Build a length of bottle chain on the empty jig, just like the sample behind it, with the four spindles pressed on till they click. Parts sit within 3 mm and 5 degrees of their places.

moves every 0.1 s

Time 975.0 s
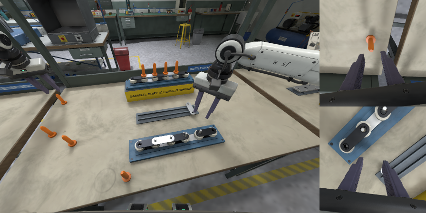C547 R551596320498600499418498557045e607532281 L355592359491596525407501462038e382536274

R497502516501483500500
R497502516501483500500
R497502516500483500500
R498503516500483500500
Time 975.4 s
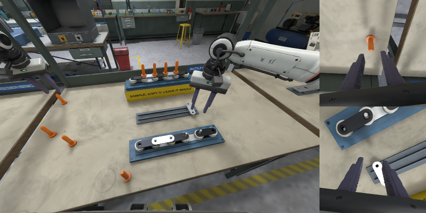C547 R551597329498600499406498533045e603533284 L355592359491596525407501462038e382536274

R498502516501483500500
R498501515501483500500
R498501515501483500500
R497501516500483500500
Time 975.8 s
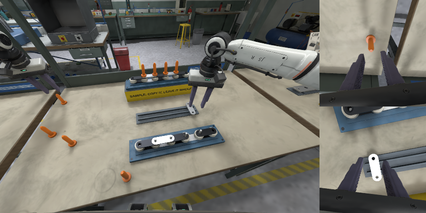C547 R550597338498600499400498507045e599534287 L355592359491596525407501462038e382536274

R497501517500483500500
R496503515501483500500
R496505513501485500500
R497508511500488500500
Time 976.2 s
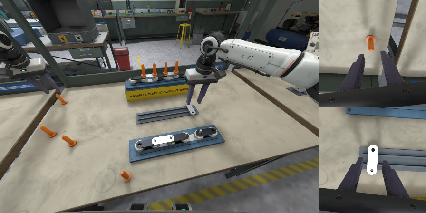C547 R549599346498600498401498483045e594535290 L355592359491596525407501462038e382536274

R499511507500492500500
R500515504501496500500
R500518502501498500500
R500518501
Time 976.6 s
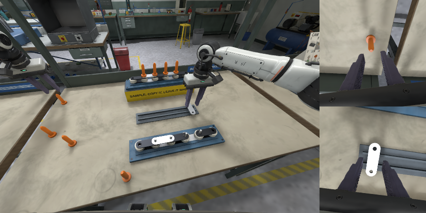C547 R548606348498600498403498477045e592538291 L355592359491596525407501462038e382536274

R500516501
R500511500
R499508499
hold
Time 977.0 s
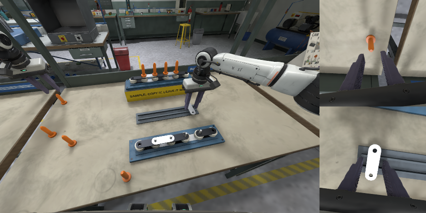C547 R548611348498600498403498477045e592540291 L355592359491596525407501462038e382536274

hold
hold
R500502500
R500505500
hold
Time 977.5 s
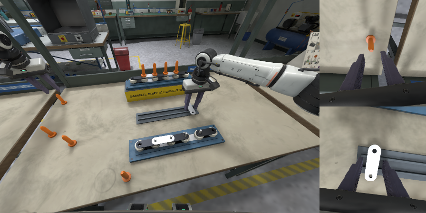C547 R548612348498600498403498477045e592541291 L355592359491596525407501462038e382536274

hold
hold
R500501501500500500472
hold
hold
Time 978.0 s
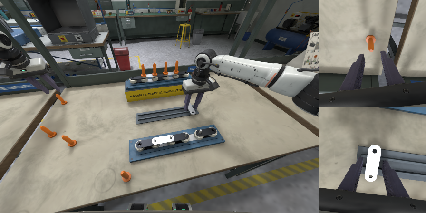C547 R548612348498600498403498477045e592541291 L355592359491596525407501462038e382536274

hold
R499501500
hold
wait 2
R500497500
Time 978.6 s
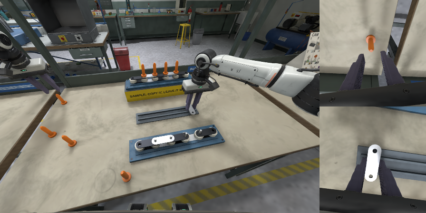C547 R548612348498600499403498477028e592541291 L355592359491596525407501462038e382536274

R500491500
R500481500
R500475499500501500500e500486500
R500474497500504500500e501484499
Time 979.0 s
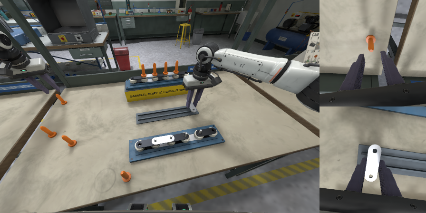C547 R548605348498600499403498478028e592538291 L355592359491596525407501462038e382536274

R500477494500507500500
R499485490500510499500
R497491487500513500500
R497496484499516500500
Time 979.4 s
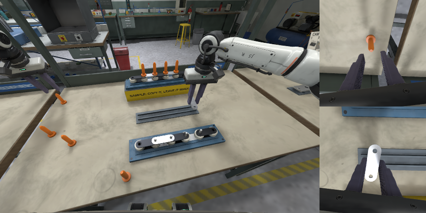C547 R548597343498600499400498492028e595533290 L355591359491596525407501462038e382536274

R497498483499517500500
R498498483500517500500
R498498484500517500500
R497498484499517500500
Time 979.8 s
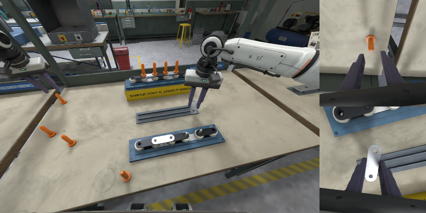C547 R546596333498600500402498519028e598532288 L355591359491596525407501462038e382536274

R497498484499517500500
R497498484500517500500
R497498483500517501500
R498497483500517501500
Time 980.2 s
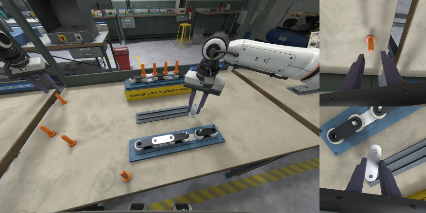C547 R545595324498600500410498544028e601532286 L355591359491596525407501462038e382536274

R498497483499516500500
R497498483499517500500
R496498482500517500500
R497498482500517500500
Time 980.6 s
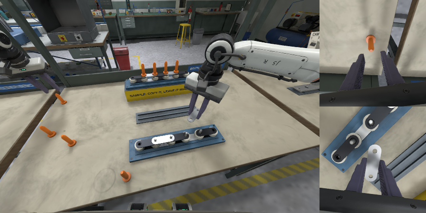C547 R542595315498600501424498565028e603531284 L355591359491596525407501462038e382536274

R497498483499517500500
R497498484499517500500e503494497
R497497484500517500500
R498497484500517500500
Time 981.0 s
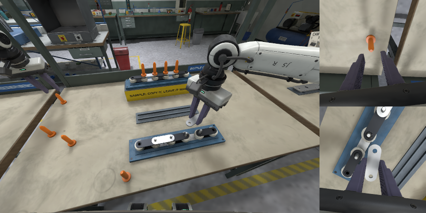C547 R540593306498600501444498583028e605529283 L355591359491596525407501462038e382536274

R498497485499517500500
R497497485499516500500
R496498485500516500500
R496501487500513500500
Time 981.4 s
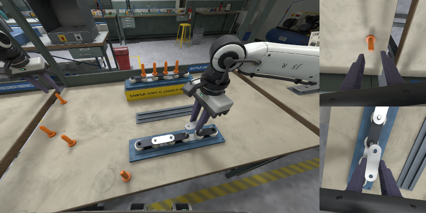C547 R537592298498600501467498594028e605528282 L355591359491596525407501462038e382536274

R497505490500510500500
R498507494500506500500 L500500500
R499508497500503500500
R500507499
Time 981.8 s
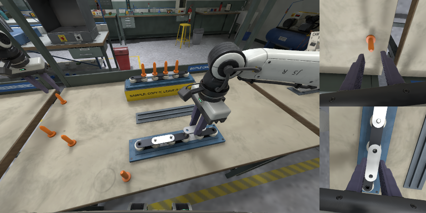C547 R535595295499600502477498597028e605529282 L355591359491596525407501462038e382536274

R500506500
R500504500
hold
hold
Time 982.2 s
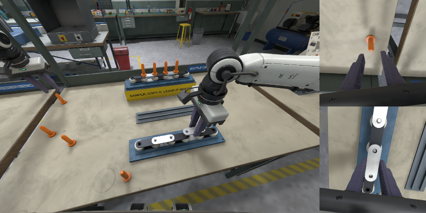C547 R535597295499600502477498597028e605530282 L355591359491596525407501462038e382536274

hold
R500501499
R500502499
R500503500
R500503500
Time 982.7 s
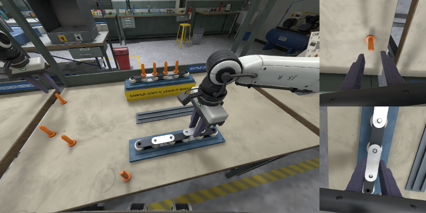C547 R535598295499600502477498597028e605530282 L355591359491596525407501462038e382536274

R500503500
R500503500
R500503500
hold
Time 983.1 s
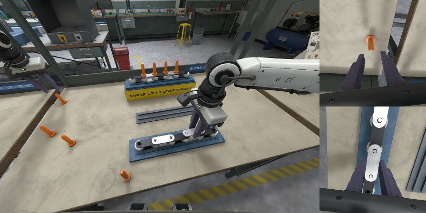C547 R535599295499600502477498597028e605531282 L355591359491596525407501462038e382536274

hold
hold
R500502500
R501504500
R501506500
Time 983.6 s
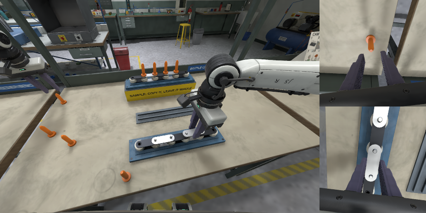C547 R535601295499600502477498597028e606531282 L355591359491596525407501462038e382536274

R500507500
R500507500
R500505500
hold
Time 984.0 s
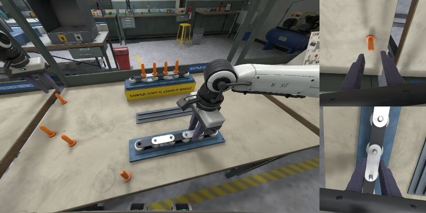C547 R535603295499600502477498597028e606533283 L355591359491596525407501462038e382536274

hold
R499500500500500500517
hold
hold
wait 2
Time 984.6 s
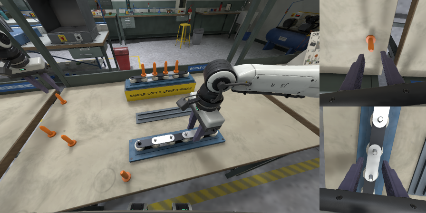C547 R535603295499600502477498597045e606533283 L355591359491596525407501462038e382536274

hold
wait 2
R501497500
R500493500
R499486500
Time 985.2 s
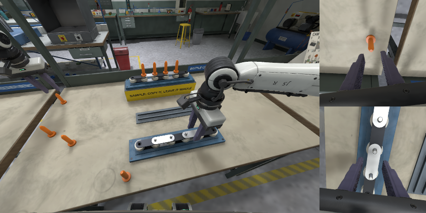C547 R535601295498600502477498597045e606532283 L355591359491596525407501462038e382536274

R497480498e498487500
R491478495
R483480491500500500503
R473486486
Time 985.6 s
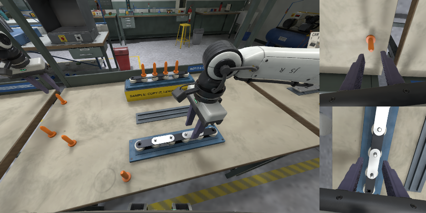C547 R529592292498600502477498597045e602527284 L355592359491596525407501462038e382536274

R465492481
R461496479
R460499479500500500493
R459501477e459492514
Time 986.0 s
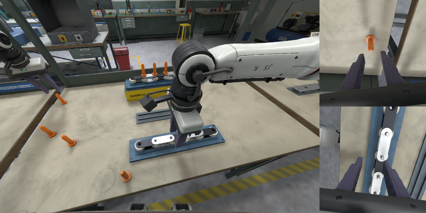C547 R512591283499600502477498597048e587524291 L355592359491596525407501462038e382536274

R458501476e457492512
R458501476499500501500e456495509
R458501476
R458500476
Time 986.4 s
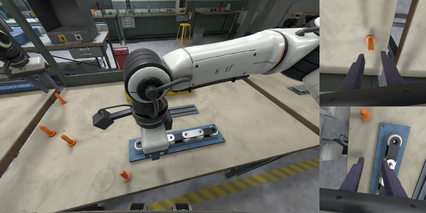C547 R494591272499600501477498597041e567520296 L355591359491596525407501462038e382536274

R457499475500500501497
R459500475
R464502477
R471507483
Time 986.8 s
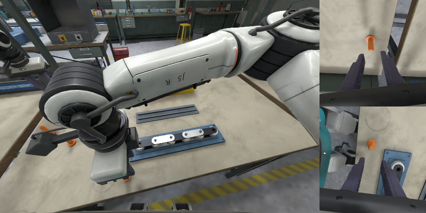C547 R477591262499600501477498597038e547519295 L355591359491596525407501462038e382536274

R477512488
R486519492
R493524495
R497526498
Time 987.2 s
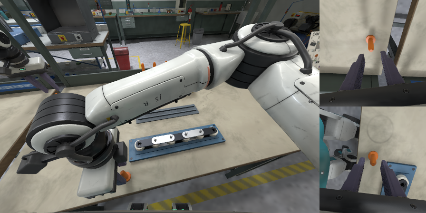C547 R471600259499600501477498597038e538523294 L355591359491596525407501462038e382536274

R499526500
R500524500
R501521500
R501515500
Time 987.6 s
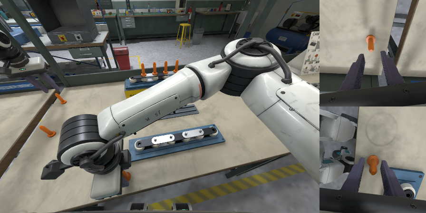C547 R471610259499600501477498597038e537528295 L355591359491596525407501462038e382536274

R500509500
hold
R500501500
hold
hold
R500500500500500500468
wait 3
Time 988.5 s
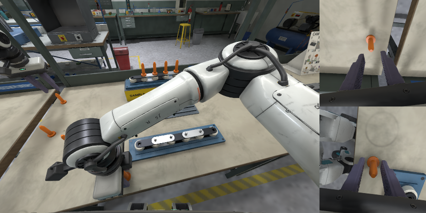C547 R471612259498600501477498597038e537529295 L355591359491596525407501462038e382536274

hold
hold
hold
hold
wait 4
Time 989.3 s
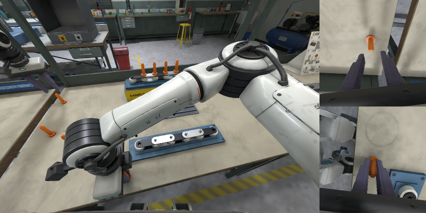C547 R471612259498600501477498597015e537529295 L355591359491596525407501462038e382536274

R500495500
R500489500
R500481500
R500473500
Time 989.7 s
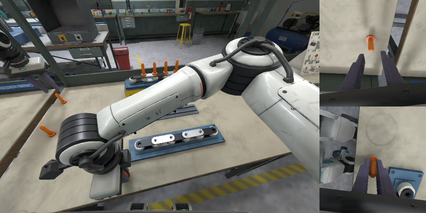C547 R471607259498600501477498597015e538527295 L355591359491596525407501462038e382536274

R500466500
R500464500
R505467503
R512473506
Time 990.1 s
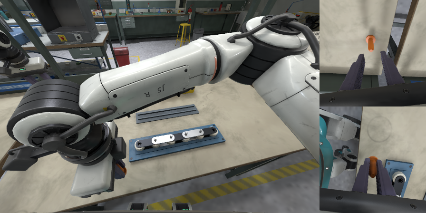C547 R472592259498600502477498597015e540520294 L355591359491596525407501462038e382536274

R522481511
R531489516
R538495521
R541498523
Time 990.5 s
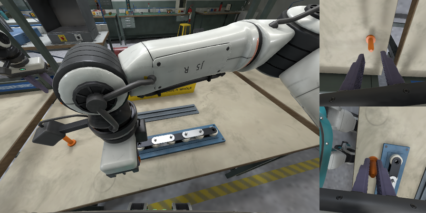C547 R485586266498600502477498597015e555518295 L355591359491596525407501462038e382536274

R543500523
R545499523
R545499524
R545499524e547503489
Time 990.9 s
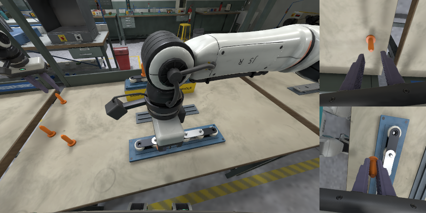C547 R504586276497600501477498597015e577521294 L355591359491596525407501462038e382536274

R545500524
R545500524
R545500523
R543499522
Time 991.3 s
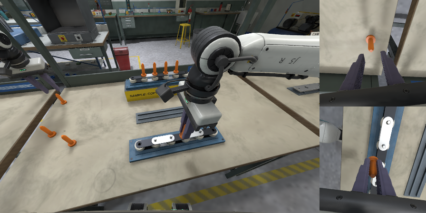C547 R524586287498600501477498597015e598524287 L355592359491596525407501462038e382536274

R540501521
R536504520
R528508515
R519511510
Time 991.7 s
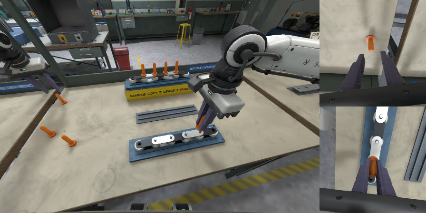C547 R540588295498600501477498597015e609528279 L355591359491596525407501462038e382536274

R510512505
R504512502
R501510500
R501507500
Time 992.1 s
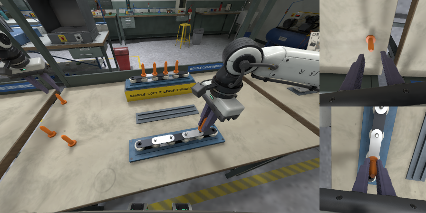C547 R543593296498600501477498597015e611531278 L355591359491596525407501462038e382536274

R500504500
R500502501
hold
hold
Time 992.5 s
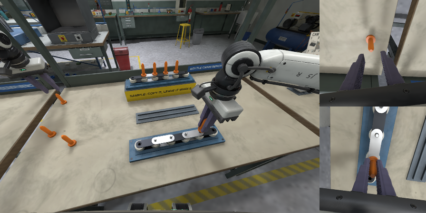C547 R543595297498600501477498597015e611532278 L355591359491596525407501462038e382536274

hold
R499500500
R499501500
R500503500
R500505500
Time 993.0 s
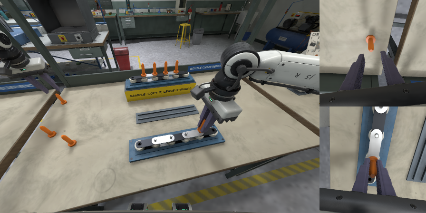C547 R543595297498600502477498597015e611532278 L355591359491596525407501462038e382536274

R500505501e500498500
R499505501
hold
hold
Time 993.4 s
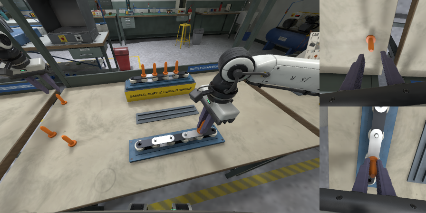C547 R543598297499600501477498597015e611532278 L355592359491596525407501462038e382536274

hold
R500502500
R500505500
R500505500
R499504499
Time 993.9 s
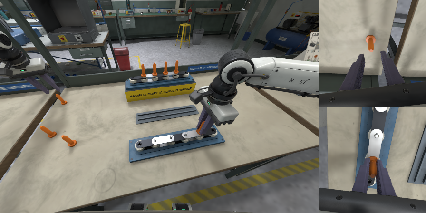C547 R543599297498600501477498597015e611533278 L355592359491596525407501462038e382536274

R500503499
R500503500
R500503500
R500505500
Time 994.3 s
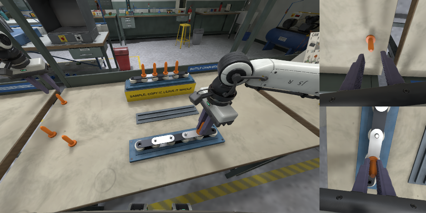C547 R543600297498600502477498597015e611533278 L355592359491596525407501462038e382536274

R500506500
hold
R500507500
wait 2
R500506500
R500504500
R500503500
R500501499
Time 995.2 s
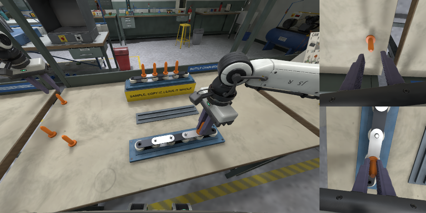C547 R543600297498600502477498597015e611533278 L355592359491596525407501462038e382536274

R500500499
R500498499
hold
hold
R500497500
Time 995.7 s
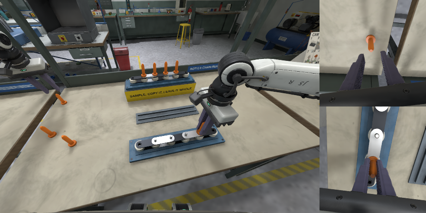C547 R543600297498600502477498597015e612533278 L355592359491596525407501462038e382536274

R500496501
hold
hold
hold
R500498500
